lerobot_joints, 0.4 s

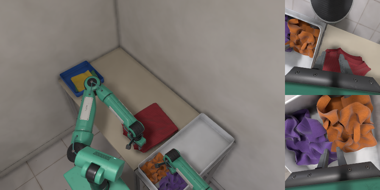R joints 83 29 -95 115 -99 85 -82, 472 -62 61, -1 0 -100, 21 98 -1, 23. L joints 112 45 -108 136 -81 77 98, 388 159 176, 0 0 -100, -18 98 0, 40. Torso joints 617. Base. Camera -7 -370 1543, 39 47 -79, 77 -64 0
{"right_j1.pos": 82.6, "right_j2.pos": 29.2, "right_j3.pos": -95.3, "right_j4.pos": 114.7, "right_j5.pos": -99.5, "right_j6.pos": 84.9, "right_j7.pos": -81.9, "right_grip.pos": 21, "left_j1.pos": 111.9, "left_j2.pos": 45.1, "left_j3.pos": -108.1, "left_j4.pos": 135.8, "left_j5.pos": -80.8, "left_j6.pos": 77.4, "left_j7.pos": 97.5, "left_grip.pos": 36, "t1.pos": 617.1, "forward.pos": 0.0, "left.pos": 0.0, "turn_left.pos": 0.0}

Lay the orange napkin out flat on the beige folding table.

{"right_j1.pos": 81.7, "right_j2.pos": 29.1, "right_j3.pos": -95.9, "right_j4.pos": 114.3, "right_j5.pos": -100.7, "right_j6.pos": 84.1, "right_j7.pos": -82.1, "right_grip.pos": 21, "left_j1.pos": 111.9, "left_j2.pos": 45.1, "left_j3.pos": -108.1, "left_j4.pos": 135.8, "left_j5.pos": -80.8, "left_j6.pos": 77.4, "left_j7.pos": 97.5, "left_grip.pos": 36, "t1.pos": 617.1, "forward.pos": 0.0, "left.pos": 0.0, "turn_left.pos": 0.0}
